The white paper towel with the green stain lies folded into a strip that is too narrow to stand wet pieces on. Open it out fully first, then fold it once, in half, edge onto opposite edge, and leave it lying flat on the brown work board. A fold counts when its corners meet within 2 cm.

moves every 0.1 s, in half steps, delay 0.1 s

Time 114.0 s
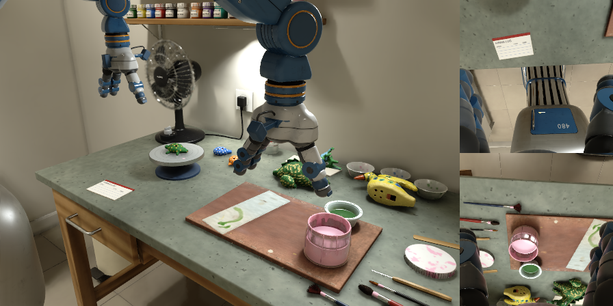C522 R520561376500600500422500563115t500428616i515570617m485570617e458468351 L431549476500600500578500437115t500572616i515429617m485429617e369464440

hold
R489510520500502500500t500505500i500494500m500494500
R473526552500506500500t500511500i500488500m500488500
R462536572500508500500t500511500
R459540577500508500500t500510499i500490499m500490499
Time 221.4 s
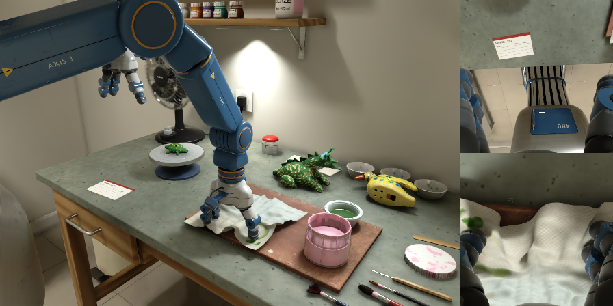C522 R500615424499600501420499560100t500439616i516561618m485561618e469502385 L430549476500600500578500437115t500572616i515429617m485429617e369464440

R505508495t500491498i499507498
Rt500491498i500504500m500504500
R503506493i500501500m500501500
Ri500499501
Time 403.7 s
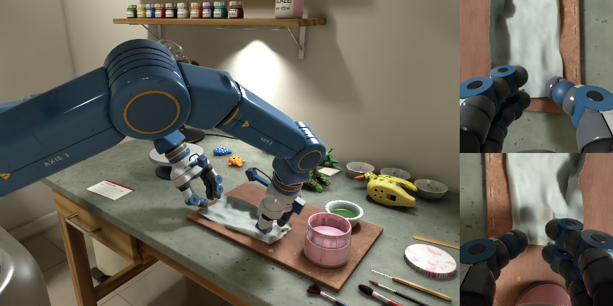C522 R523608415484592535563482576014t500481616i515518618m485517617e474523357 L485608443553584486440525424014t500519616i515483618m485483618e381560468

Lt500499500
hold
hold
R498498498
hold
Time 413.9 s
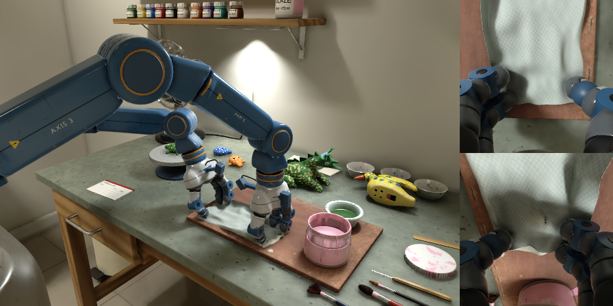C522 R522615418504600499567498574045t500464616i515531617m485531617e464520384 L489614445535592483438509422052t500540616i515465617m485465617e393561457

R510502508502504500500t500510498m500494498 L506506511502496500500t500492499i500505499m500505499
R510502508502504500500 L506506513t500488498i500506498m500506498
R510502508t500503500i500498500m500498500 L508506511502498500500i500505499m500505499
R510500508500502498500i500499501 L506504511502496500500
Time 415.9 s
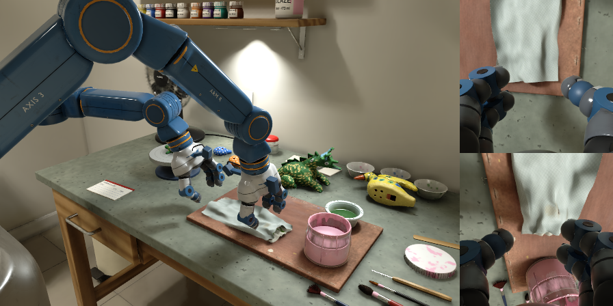C522 R516602415518597517565475572044t500466616i515533617m485533617e456502372 L482602445544590494443522421048t500536616i515465618m485465617e383552466

R452470470525494481500 L458470479512498488500
R452472470525494481500 L458472479512498490500
R454472470525496481500 L459472477512500490500
R458472473523496484500 L462474481512500490500
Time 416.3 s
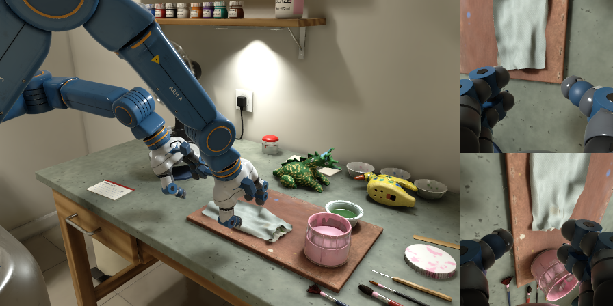C522 R506596408531588536557453568045t500466616i515533617m485533617e449491355 L473596440552585503447535423048t500536616i515465618m485465617e375546471

R475482484514496489500 L475482488507500493500
R493494495 L491494496
L500500500500500500500
hold
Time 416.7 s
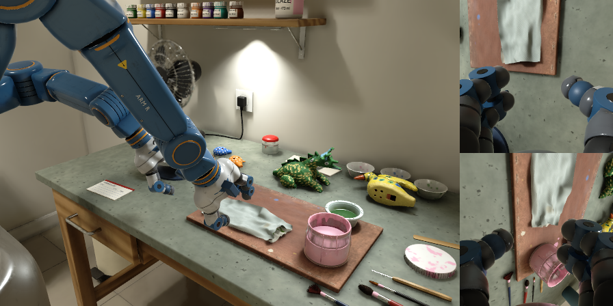C522 R500592405537581546550441563045t500466616i515533617m485533617e446488343 L468592437557582508449542425048t500536616i515465618m485465617e371541473

R502502500498500502500t500502500i500497500m500497500 L504500499t500498500i500503500m500502500
R518510511491500508500t500508500i500491500m500492500 L520510509492502503500t500495500i500505500m500505500
R539522525482502513500t500502500i500499500m500499500 L538522519487504506500e519532494
R548526532477502516500t500504499i500497499m500497499 L547528524485504507500t500499500i500502500m500501500e525542491
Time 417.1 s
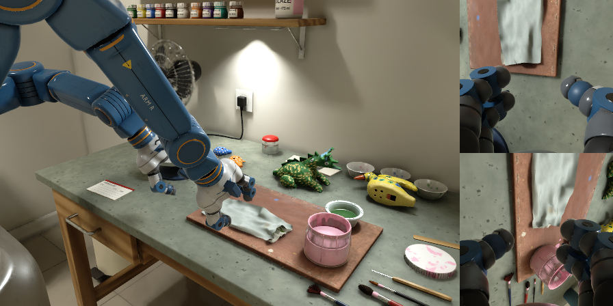C522 R502593406535583544552444564041t500467616i515531618m485531617e448489346 L469593438556583506449540424045t500535616i515467618m485467617e372542473

R548524530477500516500t500503500i500496500m500496500 L547526522483504505500t500497499i500504499m500503499
R545522526478500514500t500504500i500495500m500495500 L542524519483504505500t500499500i500501500m500501500
R543524527478500514500 L540524517485504505500t500496499i500504499m500503499
R539524523480500514500t500504500i500496500m500495500 L536524518488504502500t500494498i500505498m500504499
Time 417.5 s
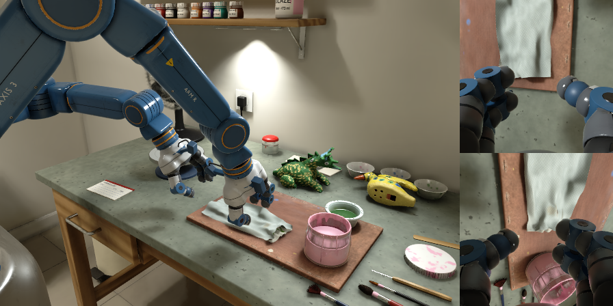C522 R512598412524593529558462572033t500472616i515527618m485527617e453496363 L480599443551586494444528422039t500531615i515471617m485470617e378551470

R534522520482502513500t500502499i500497499m500498499 L529520515492502501500t500500501i500499500m500500501
R529520515482502511500t500501500i500498500m500498500 L525518512494500501500t500502501
R527520515482500511500t500501500 L522518510494500501500i500497501
R529522515482500511500t500504499i500496499m500497499 L523518512492500501500
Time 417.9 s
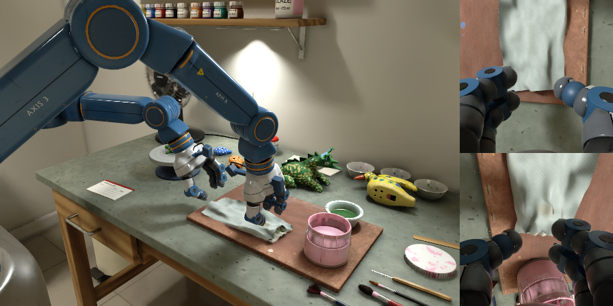C522 R520603417514598514562480576026t500475615i515523617m485524617e459506375 L487604446549586486442521421035t500529615i515472617m485471617e383556466

R527522513484500511500t500499500i500499500m500499500 L521518513492500501500
R514524510487500508500t500502499i500497499m500497499 L513522506494500501500
R503526504491500508500t500500501i500501501m500500501 L504526501494500503500
R500524500493500505500t500501500i500499500m500499500 L500526500494500503500
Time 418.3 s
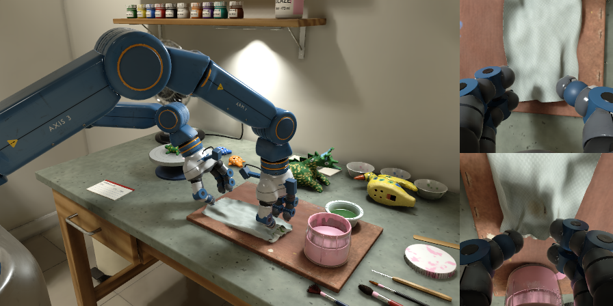C522 R525609420506600502563495578023t500476615i515522617m485522617e463519383 L491608449548586481442515420038t500531616i515471617m485470618e387560463

R500522500494500503500t500503499i500497499m500498499 L500522500496500503500
R500518500494500503500t500500501i500501500m500501500 L498518500496500503500
R500514498495500505500t500499501 L498512498496500503500
R500508498 L500508498e503514495
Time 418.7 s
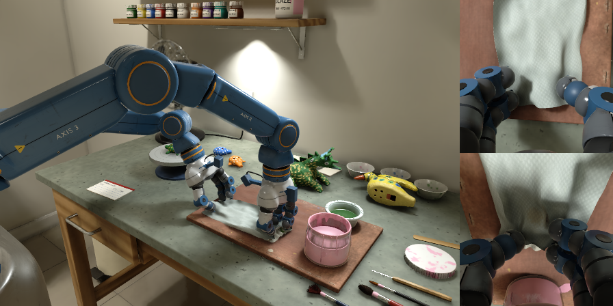C522 R525614420502600497563501578020t500478615i515520617m485521617e465525385 L491613449546586478442511420038t500531616i515471617m485470618e389563461

R500506500502500500500t500497500i500504500m500503500 L500506498t500502500i500498500m499498500
R498502498m500503500
Rt500497500i500505501 L497504496t500503500i500497500m499497500
R497502496t500495501i500507501m500503501 L497504494t500503500m499496500
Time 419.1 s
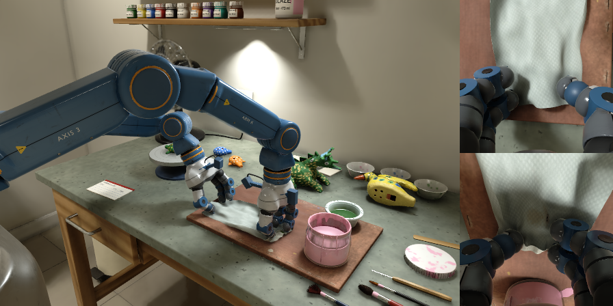C522 R525615420501600497563502578025t500476615i515522617m485523617e466526386 L491614449546586478442510419039t500531616i515470617m486470617e389565461

R495502497500500498500t500494501i500507501m500503501 Lt500504500i500497500m498496500
R495502495t500493500i500509501m500504500 L497504496498502502500t500506501i500497500m498495500
L497504496t500507501i500497500m498495500
R497502494t500492500i501510501m500505500 L497504496t500507501i500497500m498495500
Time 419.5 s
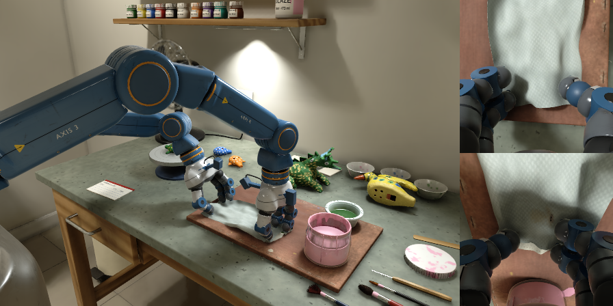C522 R525615419502600497563501578032t500472616i515527617m485526617e465524385 L490614448545586477441510420045t500534615i515467617m485466617e388565461

Rt500493500 L497504496t500507500i500497500m498494500
R497502496t500492500i500511501m500505500 L497504496t500508500i500497500m499494500
R497502496t500493500i500510501 L497504496498500502500
Rt500497500 L498504498
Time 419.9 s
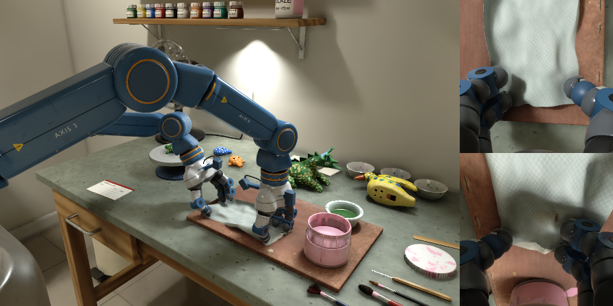C522 R524615418502600497563501578044t500464615i515532617m485531617e465523385 L490614447545586477441509420054t500539616i515464617m484461617e388565461

R500502500502500500500i500505501m500499500 L498504500500500500500t500502500i500501500
R500498500t500505499i500498500m500496499 L498500500t500496500i500503500m500502501
R500492500t500508499i500494500m500494499 L500496500502500500500t500492499i500506499m500505500
R500484500502500498500t500509499i500492499m500494499 L500488500504500497500t500490499i500507499m500507500
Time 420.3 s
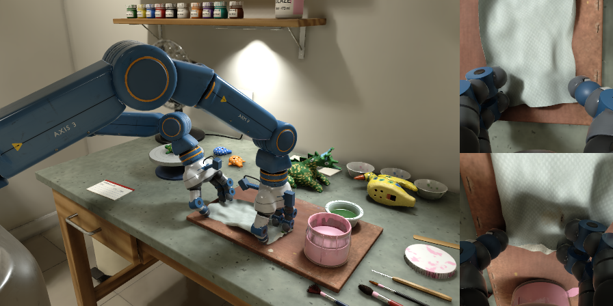C522 R524615418502600498563500578049t500462615i515536617m485532617e465522384 L490614447545586476441508420058t500542616i515463617m485459617e388565462

R500478498503500495500m500495499 L498478498504500497500i500505499m500506499
R500472498505500495500t500499501i500501501m500505501 L498470500506500497500t500502501i500495501m500500501
R500468498507500495500i500503501 L500468500507500495500i500494501
R498478498t500496501 L500480498m500497501
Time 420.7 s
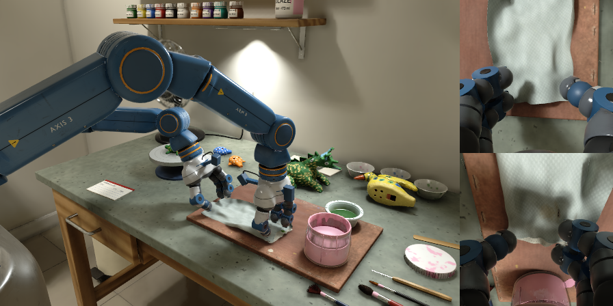C522 R524610418505600500563497578036t500469615i515529616m485527616e464518383 L489610447546586479441512420045t500534615i515468617m485465617e387562463

hold
hold
hold
R484486489511500492500t500497500i500503500m500503500 L482486491508500497500t500501500i500499500
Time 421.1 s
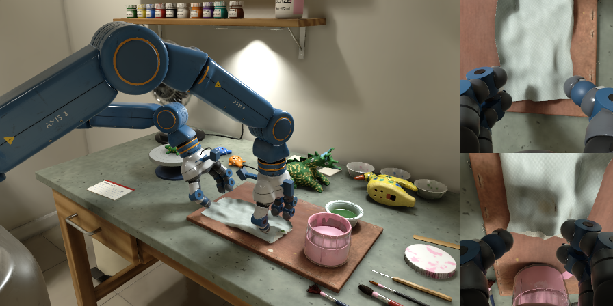C522 R524608418506600502563495578044t500466616i515532617m485533617e463516381 L490608447547586480441514420053t500539616i515463618m485462618e387560463

R464474480521500484500 L467472484513498496500
R453466474525498481500 L458468481515496495500e463472529
R455468474525498483500 L458470481515496495500e466474525
R459472477525500483500 L462472482513496496500e469466520
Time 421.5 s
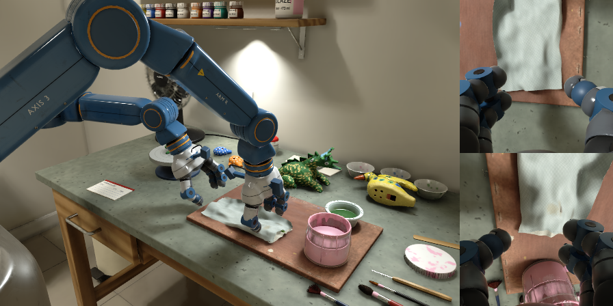C522 R517603414516598515561479576049t500463616i515535617m485535617e458503373 L484603444550586488443522421054t500539616i515462618m485462618e381555468

R457472475523500484500 L460474483513496496500
R457468475523500484500 L458470483515496495500
R457470475523500484500 L460472481515498495500
R457472475525500483500 L462472481513498496500
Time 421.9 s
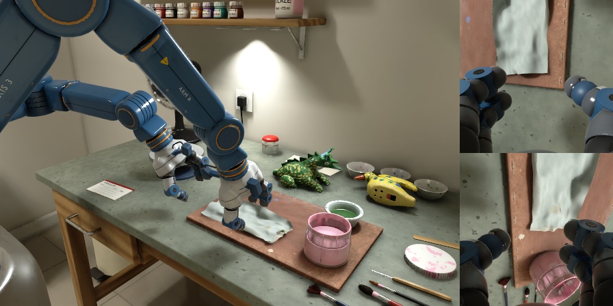C522 R508597409528590532557457571050t500463616i515535617m485536617e450492358 L475597441554584499447534422054t500539616i515462618m485462618e375547472

R459474477524498486500 L465474484513496496500
R475482484513500492500 L478484490
R493492495504500497500
hold
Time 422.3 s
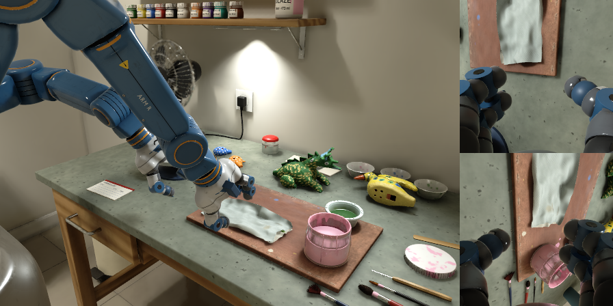C522 R500592404537581545551441563050t500463616i515535617m485536617e446488344 L468592437557582508450542425055t500539616i515462618m485462618e371540473

L500500502
R500502502t500502500i500497500m500497500
R508508519493500505500t500508500i500492500m500492500
R519516535486500511500t500512500i500488500m500488500
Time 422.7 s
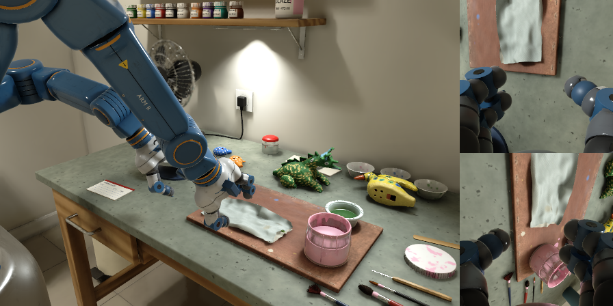C522 R500592405537581546551441563050t500463616i515535617m485535617e446488344 L468592437556582508449542425055t500539616i515462618m485462618e371540473

R525518548482500513500t500512500i500488500m500488500
R527518550478502514500t500512500i500488500m500488500
R528518552476502514500t500502499i500498499m500498499
R528520552479500516500t500504498i500495498m500495498
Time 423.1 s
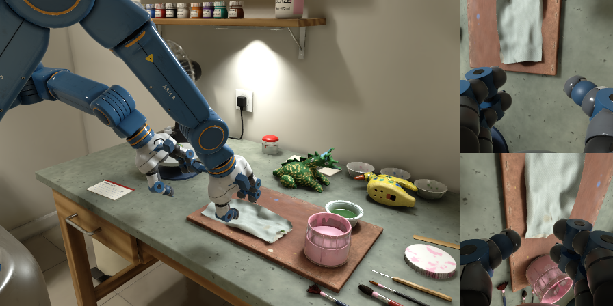C522 R505596414528589534556455570026t500475616i515524618m485524618e448491361 L468592437556582508449542425055t500539616i515462618m485462618e371540473

R524520544482500513500t500504500i500496500m500496500
R518520533486500511500t500502500i500497500m500497500 L500500498
R513518526489500508500t500504499i500496499m500496499
R512516522491500506500t500502501i500498500m500498500
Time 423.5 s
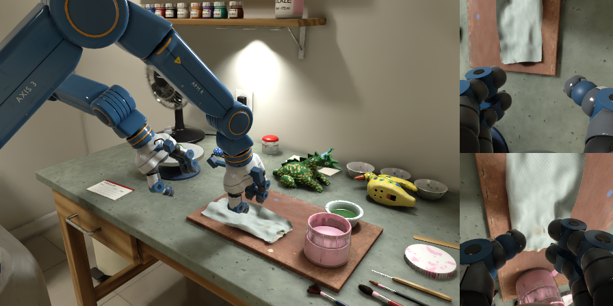C522 R511600424519596521560472575018t500479615i515520617m485520617e452500377 L468592437556582508449542425055t500539616i515462618m485462618e371540473

R512516520491500506500t500501499i500498499m500498499
R512518520491500508500t500500501i500500501m500500501
R512518520493500507500t500501500i500499500m500499500
R510518521493500505500t500504499i500497499m500497499
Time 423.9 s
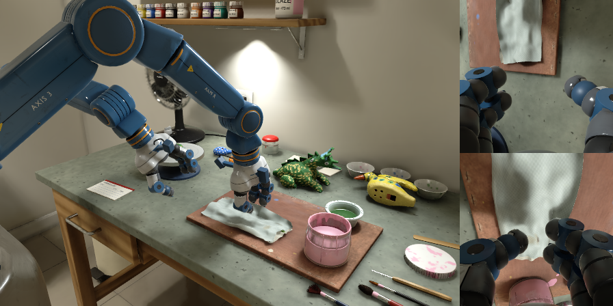C522 R513604429513598514561481577015t500480615i515518617m485518617e454507384 L468592437556582508449542425055t500539616i515462618m485462618e371540473

R507518517493500505500t500499500i500499500m500499500
R504520509493500505500t500499500i500501500m500501500
R505522505495500505500t500498501m500501501
R505522503494500503500
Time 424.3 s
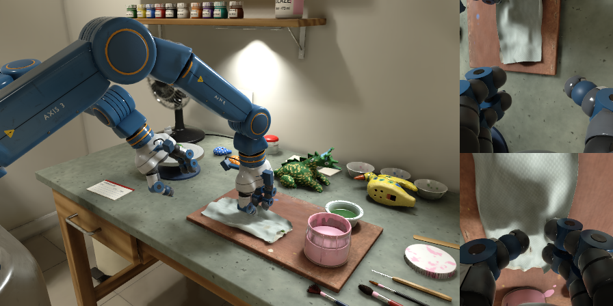C522 R515608433509599508562488577013t500481615i515517617m485517617e457515389 L468592437556582508449542425055t500539616i515462618m485462618e371540473

R503520506494500503500
R503516506495500505500
R503514504495500505500
R502514502495500505500
